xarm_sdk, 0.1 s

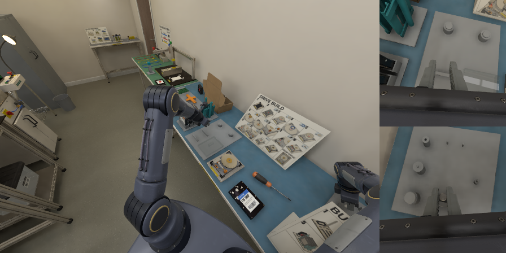R 543 -545 50, -15 -55 -82, -97 25 0, 12. L 652 247 126, 60 -22 -77, -34 -94 0, 24. Camera 45 39 736, 61 34 -72, 49 -87 0
right.set_servo_cartesian([543.5, -545.3, 49.7, 179.8, -35.0, -104.3])
right.set_gripper_position(96)
left.set_servo_cartesian([651.8, 247.4, 126.3, 179.7, -40.0, -20.0])
left.set_gripper_position(184)

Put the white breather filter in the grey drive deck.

right.set_servo_cartesian([543.5, -545.3, 77.3, 179.7, -35.0, -104.3])
right.set_gripper_position(0)
left.set_servo_cartesian([651.7, 247.5, 126.4, 179.7, -40.0, -20.0])
